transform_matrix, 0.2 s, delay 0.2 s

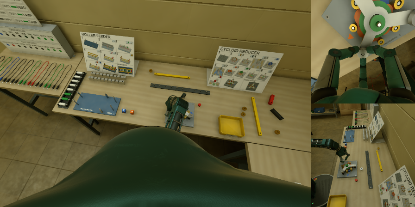R 469 -144 72, -1 0 -100, -99 -13 1, 23, tips 0 -20 152, 16 9 151, -18 10 152. Base. Camera 96 -6 902, 48 -4 -88, -8 -100 0
matrix: 0.133 -0.991 -0.007 0.469 -0.991 -0.133 0.002 -0.144 -0.003 0.006 -1.000 0.072; gripper: 0.023; thumb: 0.000 -0.020 0.152; index: 0.016 0.009 0.151; middle: -0.018 0.010 0.152
base: 0.000 0.000 0.000

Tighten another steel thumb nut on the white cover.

matrix: 0.392 -0.920 0.002 0.468 -0.920 -0.392 -0.006 -0.142 0.006 0.001 -1.000 0.073; gripper: 0.029; thumb: 0.000 -0.024 0.151; index: 0.019 0.011 0.150; middle: -0.021 0.012 0.151
